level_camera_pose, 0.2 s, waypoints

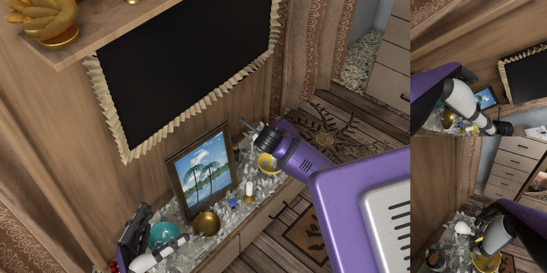R 187 1394 1126, -23 93 28, 77 0 64, 62, tips 26 38 217, 42 126 220, 11 126 220, -18 70 116, -37 69 104. L -217 1140 611, 64 -17 75, 72 -21 -67, 168, tips 26 18 216, 37 -182 218, 7 -183 219, -22 -184 213, -49 -181 180. Camera 1494, -5 76 65, 100 7 0
R547848532477593528577500564062t500500500i500500500m500500500r500500500l500500500 L446785403564483575572479433168t500500500i500500500m500500500r500500500l500500500

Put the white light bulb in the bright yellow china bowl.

R547849533
